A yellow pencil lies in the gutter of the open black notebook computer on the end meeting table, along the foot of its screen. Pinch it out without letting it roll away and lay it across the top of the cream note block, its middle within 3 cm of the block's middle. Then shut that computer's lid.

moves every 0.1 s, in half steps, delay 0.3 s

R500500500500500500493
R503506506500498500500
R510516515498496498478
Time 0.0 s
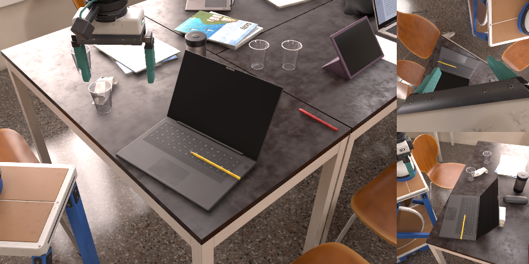C540 R460612424500600500400500508110

R517532528494492497500
R525550541490488497468
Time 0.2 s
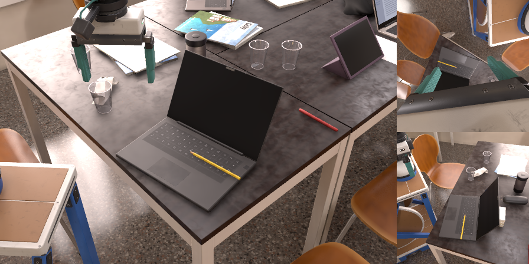C540 R460612424500600500400500508110

R530564551487482495500
R535572556483476492484
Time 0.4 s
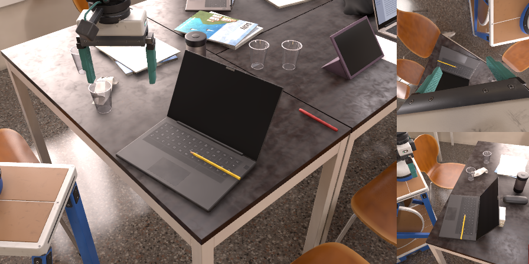C540 R462614426501600499400501506090

R535574554481474490500
R534574550481472490485
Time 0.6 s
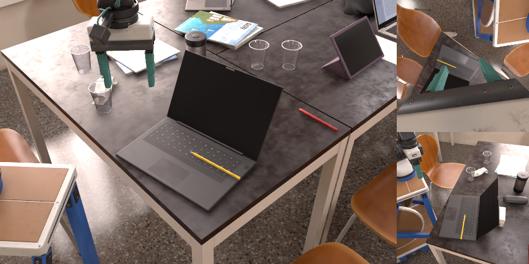C540 R465621431502600494400502500073

R532570547481472490500
R527568543481472492485
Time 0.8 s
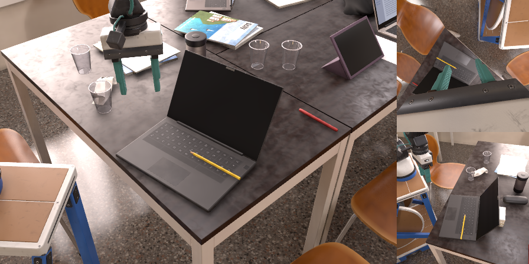C540 R468629438506599487401505490057

R527568539481472490500
R531570537481472490491
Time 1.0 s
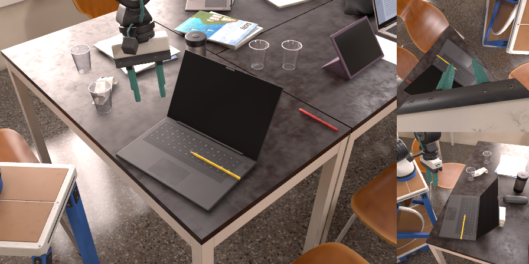C540 R472637443511598481402507480042

R529570537481472490500
R527572539481472490500
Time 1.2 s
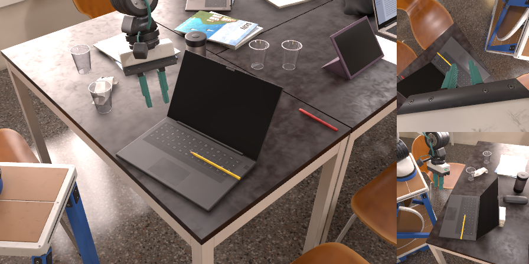C540 R475645447516595475405508469027

R529574539481472490500
R531576539481472492500
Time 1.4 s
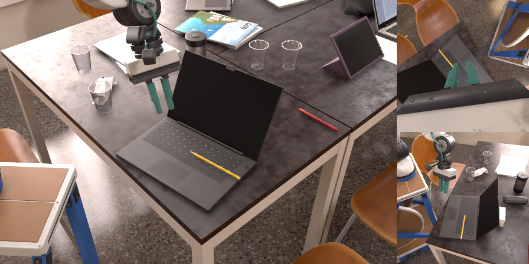C540 R479652451522593470409508458018

R533578538481472492500
R535584540481472490500
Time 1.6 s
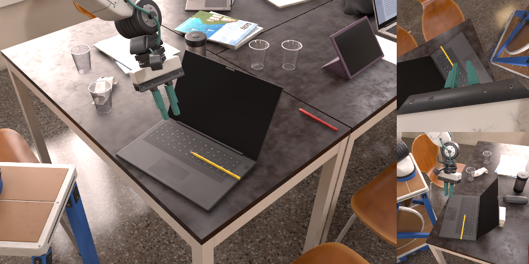C540 R482660456529589465415508448018

R535586540483474490500
R532582534485478492500
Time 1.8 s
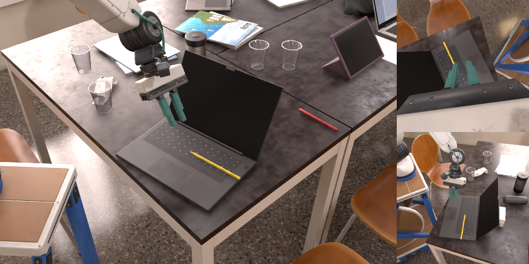C540 R485669460535586462421505439018

R527568525489484495500
R522550513494490497500
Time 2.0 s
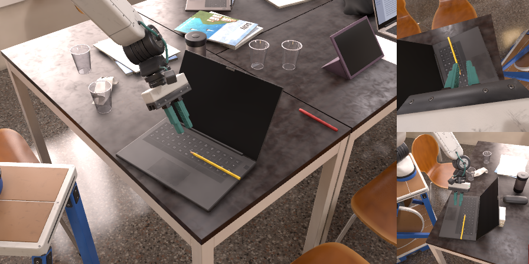C540 R489679465542581460428503431018

R515528506
R506512501500498498500
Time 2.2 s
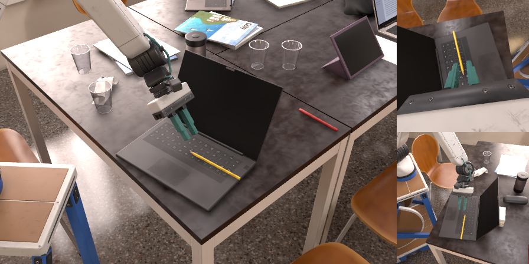C540 R492687468547578459434501425018

hold
hold
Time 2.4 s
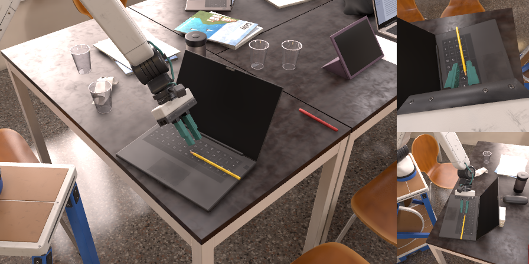C540 R494692469549577459436500423018

R500500498
R502508496
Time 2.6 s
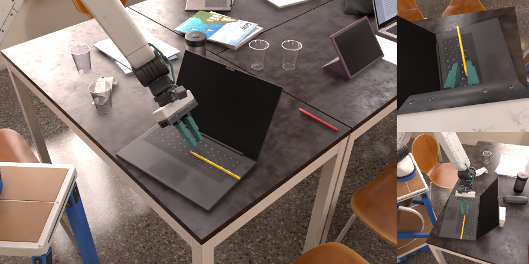C540 R495693470550577459436500423018

R507518491
R513528488
R518534486
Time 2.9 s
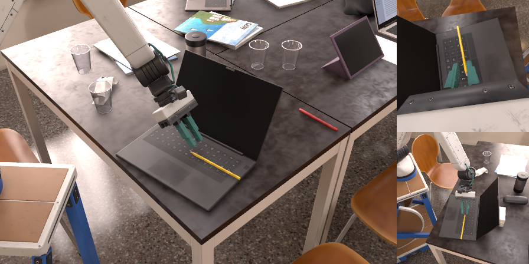C540 R495693469550577459436500423018

R516532484
R512522486
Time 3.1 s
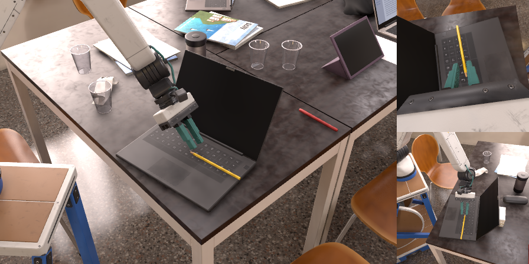C540 R496695469550577459436500423018

R511516491
R509512493
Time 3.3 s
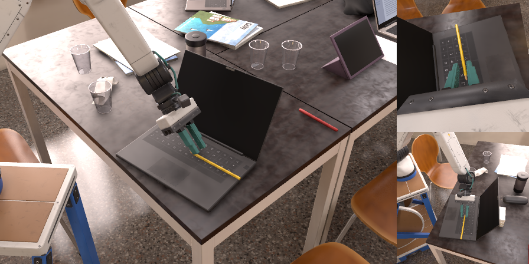C540 R498699467550577459436500423018

R503508496
hold
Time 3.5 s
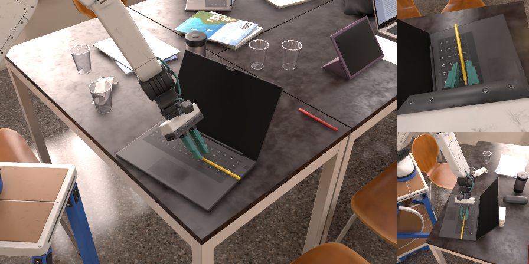C540 R499701465550577459436500423018

hold
R500502500500500500482
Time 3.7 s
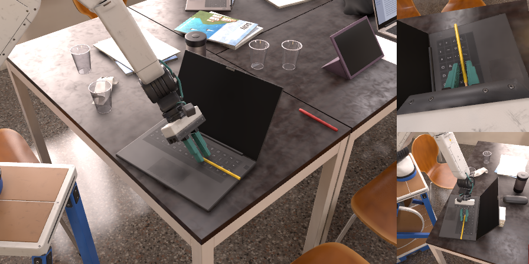C540 R500703465550577459436500423018

hold
hold
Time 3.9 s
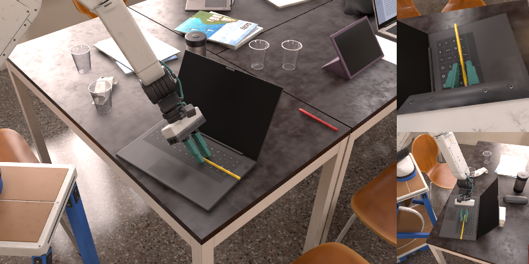C540 R500703465550577459436500423018

hold
hold
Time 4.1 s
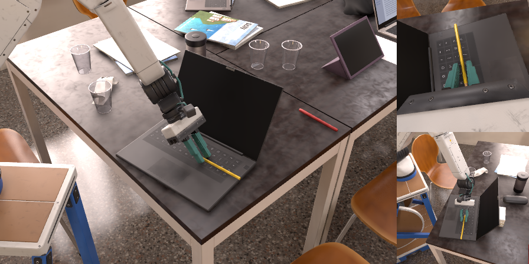C540 R500703465550576459436500423018

hold
R500498500
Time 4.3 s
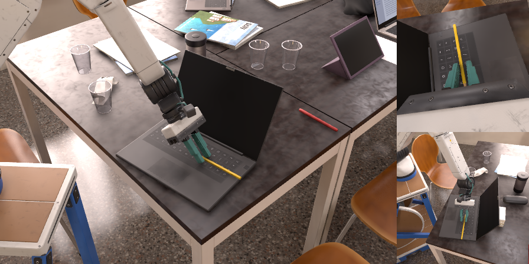C540 R500703465550576459436500423016

R496488502
R491476505
R484464514
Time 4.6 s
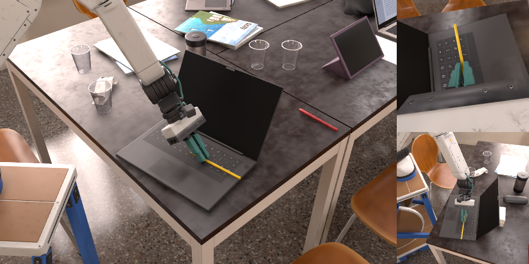C540 R500703465550576459436500423007

R477458523
R475466525
